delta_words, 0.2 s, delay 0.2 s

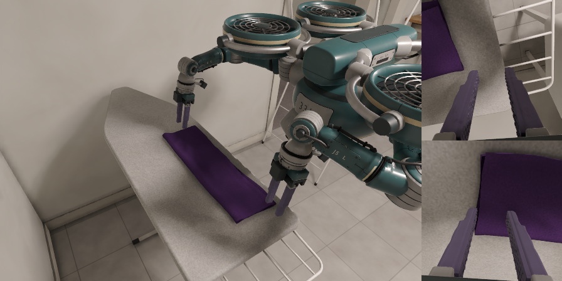R -115 643 944, -15 98 -9, 54 0 -84, 38. L 160 567 468, -16 98 -7, 39 -1 -92, 34. Camera 1585, 0 61 79, 100 0 0

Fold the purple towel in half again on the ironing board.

R right 0 tipaway 0 L right 4 up 2 near 8 tipaway 0
